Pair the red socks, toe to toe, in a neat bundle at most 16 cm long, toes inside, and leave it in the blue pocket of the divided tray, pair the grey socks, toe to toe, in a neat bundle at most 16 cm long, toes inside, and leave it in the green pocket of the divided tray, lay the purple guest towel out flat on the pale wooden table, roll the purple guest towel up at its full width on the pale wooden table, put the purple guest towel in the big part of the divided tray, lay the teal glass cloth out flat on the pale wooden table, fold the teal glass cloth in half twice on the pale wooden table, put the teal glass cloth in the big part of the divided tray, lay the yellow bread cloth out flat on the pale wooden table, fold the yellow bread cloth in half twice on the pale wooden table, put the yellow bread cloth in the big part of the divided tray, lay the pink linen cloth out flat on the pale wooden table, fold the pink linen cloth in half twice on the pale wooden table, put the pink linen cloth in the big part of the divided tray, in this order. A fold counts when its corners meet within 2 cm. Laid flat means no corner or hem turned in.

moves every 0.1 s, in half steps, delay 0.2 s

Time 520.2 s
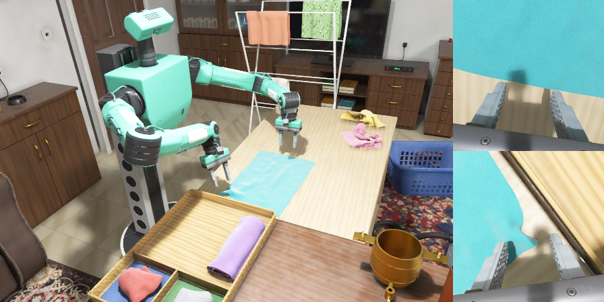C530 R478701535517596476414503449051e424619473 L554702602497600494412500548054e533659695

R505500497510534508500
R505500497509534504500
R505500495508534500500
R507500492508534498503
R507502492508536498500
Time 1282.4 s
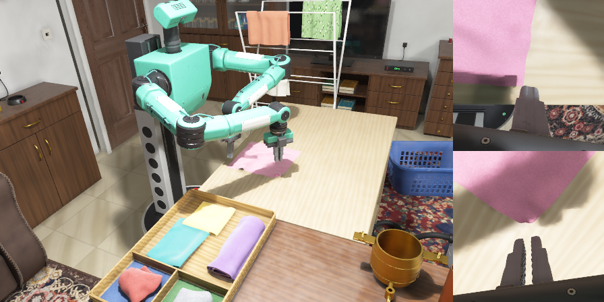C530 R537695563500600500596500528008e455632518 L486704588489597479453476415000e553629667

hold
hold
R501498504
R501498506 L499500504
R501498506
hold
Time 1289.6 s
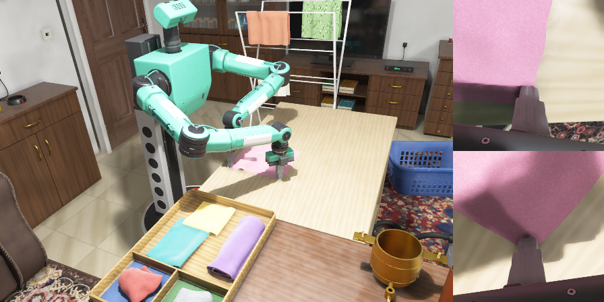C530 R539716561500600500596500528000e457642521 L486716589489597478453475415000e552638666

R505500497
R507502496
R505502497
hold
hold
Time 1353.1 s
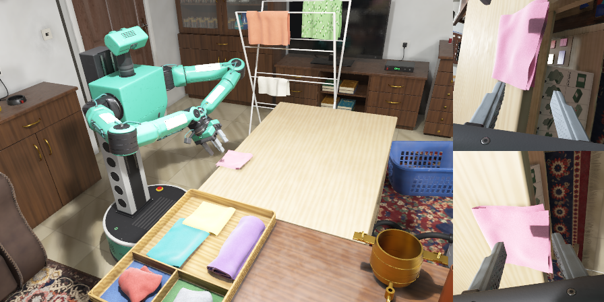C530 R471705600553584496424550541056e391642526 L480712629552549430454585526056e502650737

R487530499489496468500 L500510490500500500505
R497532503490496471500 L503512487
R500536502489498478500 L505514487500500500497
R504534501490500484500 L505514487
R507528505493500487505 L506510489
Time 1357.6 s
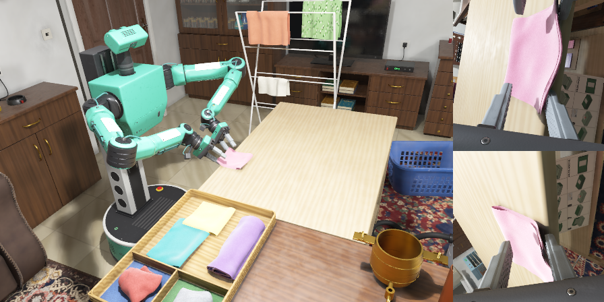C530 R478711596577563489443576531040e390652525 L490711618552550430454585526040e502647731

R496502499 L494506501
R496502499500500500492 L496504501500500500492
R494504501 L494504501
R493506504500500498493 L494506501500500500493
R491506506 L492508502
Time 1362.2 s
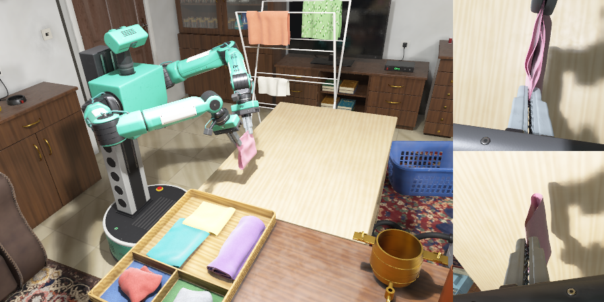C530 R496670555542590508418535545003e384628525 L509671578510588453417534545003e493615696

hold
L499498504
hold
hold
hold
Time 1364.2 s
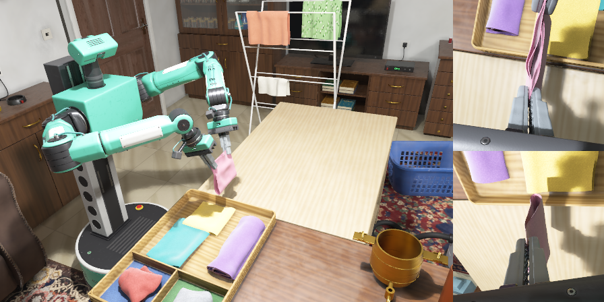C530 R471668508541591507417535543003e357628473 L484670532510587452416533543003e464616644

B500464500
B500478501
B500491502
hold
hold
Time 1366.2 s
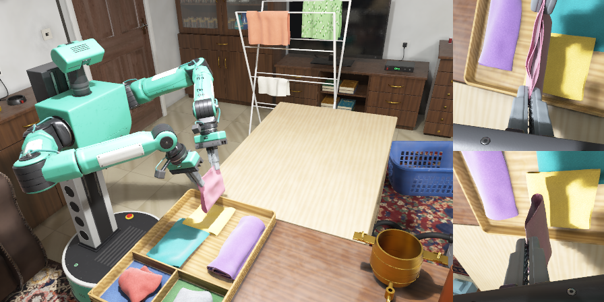C530 R461669490542590508417535544003e347629457 L474670514511588454417534544003e455615627

hold
hold
hold
hold
hold
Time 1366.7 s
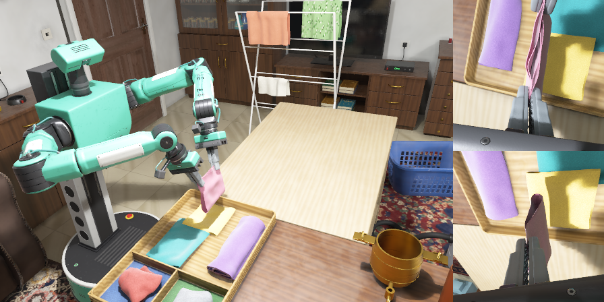C530 R461669490542590508417535544003e347629457 L474670514511588454417534544003e455615627

hold
hold
R498504498 L498502498
R498514498 L495512497
R497526497 L495524497
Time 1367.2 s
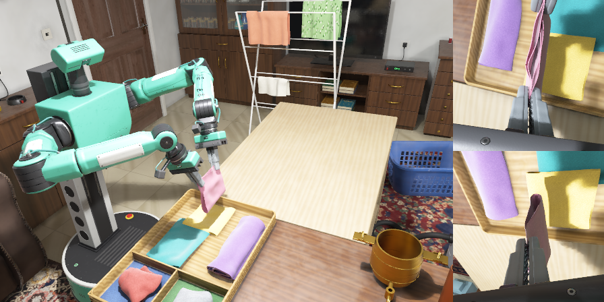C530 R461669490542590508417535544003e347629457 L474670514511588454417534544003e455615627

R495540497 L495538495500502500500
R493548495502502500500 L494548493
R493550497 L495550495500502498500
R493546497 L495546495500502498500e512522520
R492540502 L496540499500502498500e513518522
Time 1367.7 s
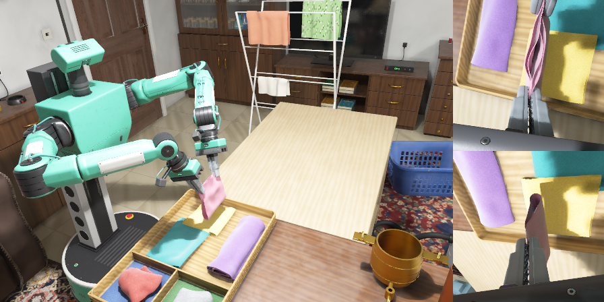C530 R461679490542590508418535545003e346634456 L473679512511588453417534545003e457620626

R488536503500502498500 L494534501e514516526
R481532508497502497500 L488532509497500497500e513510534
R474530512497500495500 L476528511497500497500
R468528513 L470524513497500495500
R468524511499500496500 L470522513499500494500
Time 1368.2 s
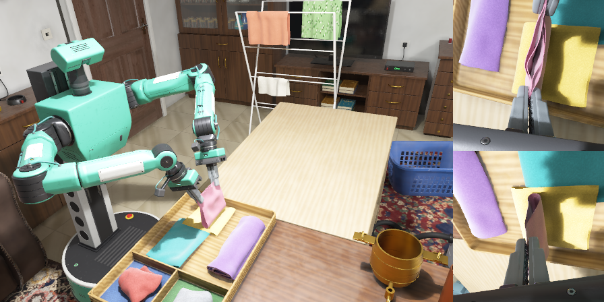C530 R458688492544589506419537545003e343637454 L471689514512587452419537545003e458622628

R470526513499500496500 L472526512499500496500
R474526512497500495500 L474528512499500496500
R476528511 L476530511497500497500
R476530511499500496500 L476530511497500497500
R478530511499500496500 L476530511497500497500e508502527
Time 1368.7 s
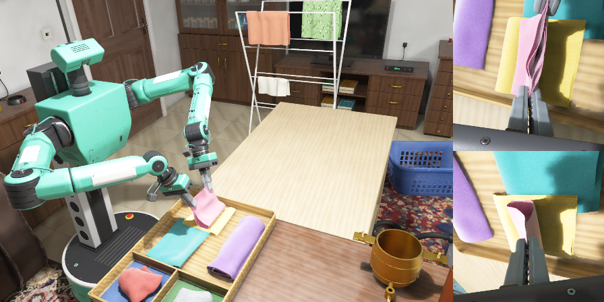C530 R451694495548588505420541544003e338639452 L465695517516585450420541544003e458621630

R478530511497500495500 L477530509499500496500
R481528508 L479528507499500496500
R483530506 L481528506499500496500
R484530503500500498500e520500506 L483526508
R484528503499500496500 L483526508500500498500
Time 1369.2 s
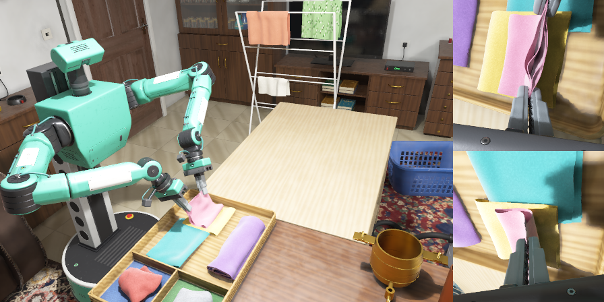C530 R446702498550586503422544543003e335643450 L459702520519584448421544543003e458621630

R486526503 L484526510499500496500
R487526505500500498500 L483526508
R491520504 L489520504498500498500
R492516502498500498500 L493516504
hold
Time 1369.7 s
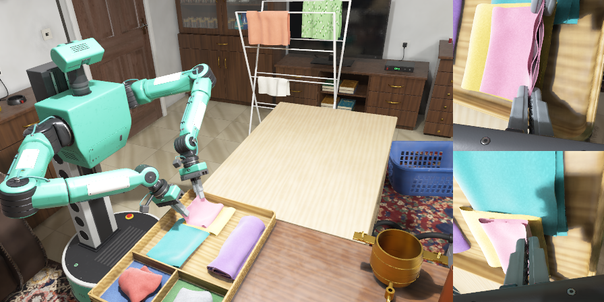C530 R443708499553585502423546543003e333645450 L456708522521583447422547543003e459624630

hold
L498502498
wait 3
R498504498
R497504497
hold
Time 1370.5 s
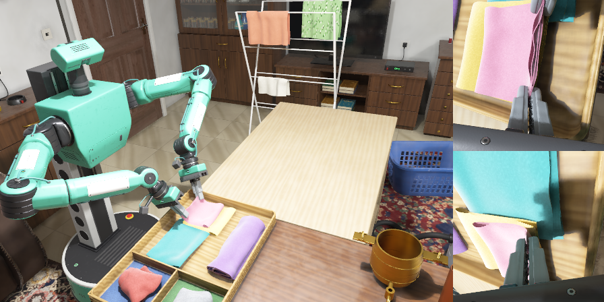C530 R443709499553585502423547543003e333645450 L456709522521582447422547542003e459625630

R497502497
hold
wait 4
R497502497500498500514 L502502498502500498515
L502502498502502498500
R494500501 L494500501
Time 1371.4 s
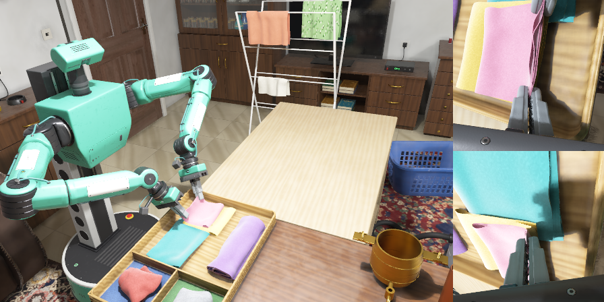C530 R443709499553585502423547542016e333645450 L456709522521582447423547542008e459625630

R487498507 L485498507
R478496511500500498500 L477496509e503490526
R473494510500500498504 L473494510500500500503
R475492509502500500500 L477494507502500502500
R481488508503500503503 L481492506503500503503
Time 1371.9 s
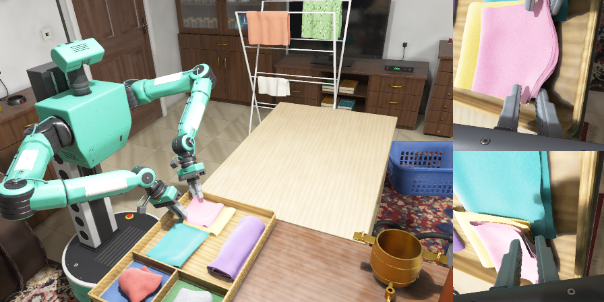C530 R439709501553585502423548542021e330645449 L453708524521582447423547543021e459623631

R487478505503500505500 L488478503503500503500
R488466503504500507500 L490464502503500505500
R490454500504500507500e524466509 L492454502506500507500
R494452499504500509506e529462510 L495454503508500507506e499474535
R498450492503502512500 L505452505509498506500e499472533
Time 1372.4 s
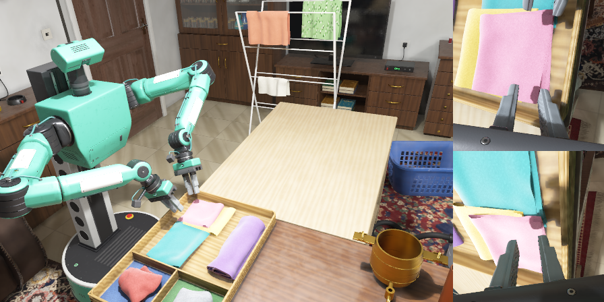C530 R436701502549587504421543543024e328642449 L450701525517585450421543545024e458618632

R499448488501502514504 L513448505514496507504
R504450481499502515500 L522448510516496507500
R511446475499502515504 L531444512518496506504
R516442470499502515500 L540440516518496506500
R518440468501502514500 L544440515516496507500
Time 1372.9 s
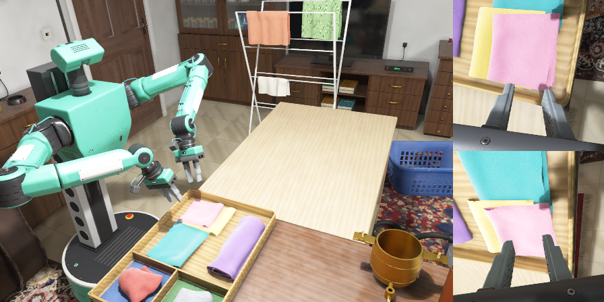C530 R437687498539592504417533545038e331634450 L454688528513591461418532547038e456612634

R516450470501502512500 L541448512513496505500e502490530
R511464477500502510500 L533460509509498502500e501490524
R505480487 L515478505e503498526
R501492494498500500505 L502494502502500500505
R498500498500500500500 L498500498
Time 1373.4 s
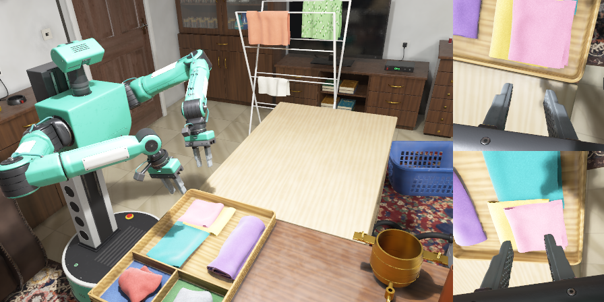C530 R441676492529595504415524546038e336629453 L464676531510595470416524548038e455608635

R498502498500500500497
R498504498 L498502498500500500497
L498502498
hold
hold
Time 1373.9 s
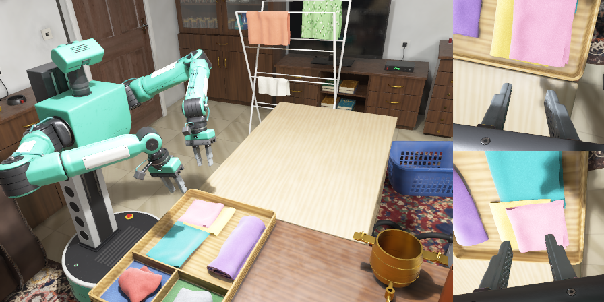C530 R441676492530595504415525546040e337629453 L464676531510595470416524548040e455608635

hold
hold
L497504497
L497504495
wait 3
R492498493500500500505 L495502497502492502500
R486496484 L495504495505484503500
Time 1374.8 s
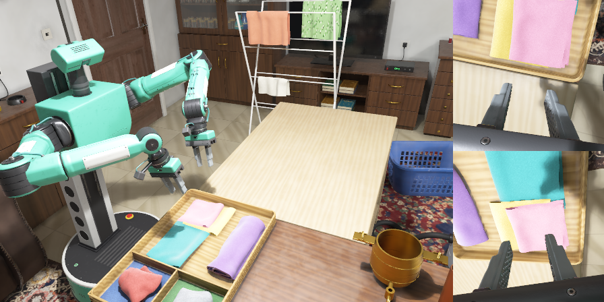C530 R441676492530595504415525546040e337629453 L464676530510595470416524548040e455609635

R477492476 L491506494505474505500
R471492471498502500503e498484502 L489508494507468505500
R469488472e497482503 L489508494508464507500
R469486470498500500504 L491510494508464507500
R467488470 L491512494508464507500
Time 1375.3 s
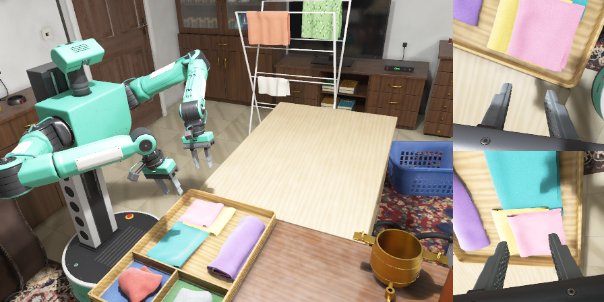C530 R436673487529596503415525547048e331628451 L462677529512597478406518528040e452607629

R467488470498500500503 L490512492508464507500e496496493
R468488474 L488512492508464509500e496496493
R469488478498502502504 L489514494508464509500e497500495
R469490480 L489516494508464507500
R467490480498500502503 L491516494508464507500
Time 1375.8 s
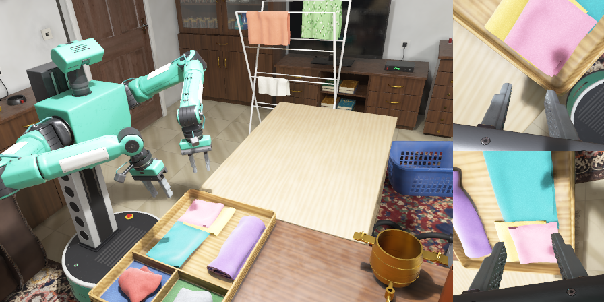C530 R428670480529596501415525546059e322628449 L460681528511599488401510497040e449606621

R468490482498500500500 L489516494506464507500
R468492482498500500503 L488518492505464505500
R468492484 L486518493503464503500
R466492483498502502504 L486520493501464504500e503500505
R464492485 L488522492501462504500e505502505
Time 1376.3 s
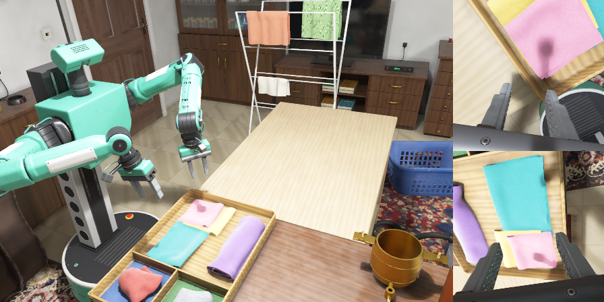C530 R421667476528596500415525546065e315629448 L457685527508600496407506465040e447607615

R465492487496502501503 L492524491501462504500e507506505
R465494489496500501500 L492526490501462506500e508510507
R465494489497500503503 L488528490499464506500e507510505
R463492491 L488528490501464504500
R464490493498502502503 L488528490501462504500
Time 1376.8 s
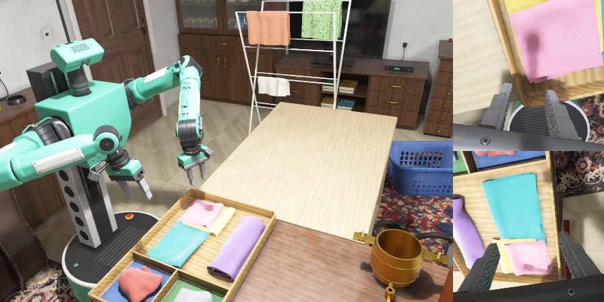C530 R412665473526596497415525546075e307629448 L455691525504600499423502436040e445609610

R464492495 L488530490501462504500
R466494495498500500500 L488530490501464504500
R471496496498500500500 L490526492500472502500
R479496496 L491518494500480502500
R487498499 L495510497500488502500
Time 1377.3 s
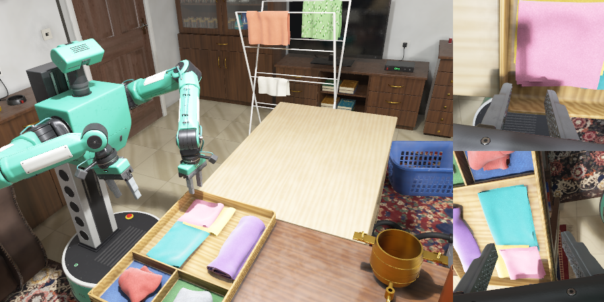C530 R404662472525597495415525547078e300630448 L452698523501600501447501415040e444612606

R494500499498500500505
hold
hold
R498502498502500500497
hold
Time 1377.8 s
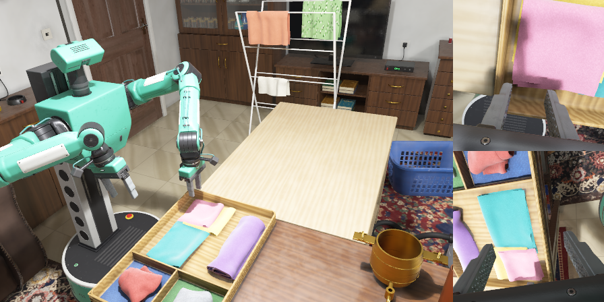C530 R403662472525597494415525547083e299631448 L451699522500600501452500412040e444613606

R498502498500500500500
hold
hold
L498510500500500498492e510496520
L498520502500500498476e512500520
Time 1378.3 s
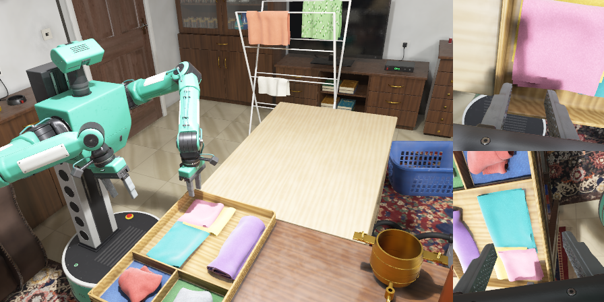C530 R403662472525597494415525547080e299631448 L451699522500600501452500412040e444613606

L498530502e516506519
L500532502498500500484e519512521
L500532502
L501530504
L500526502500502498500
